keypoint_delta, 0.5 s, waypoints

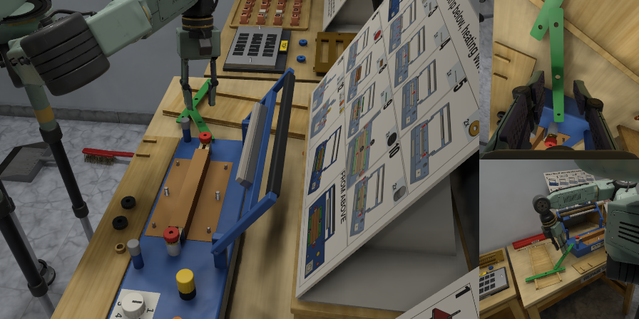R -106 561 882, -4 97 -25, 96 10 25, 39. Base. Camera 660, -2 64 77, 100 4 0

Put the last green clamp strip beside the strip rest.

R497542487502499495501500498 B500500500
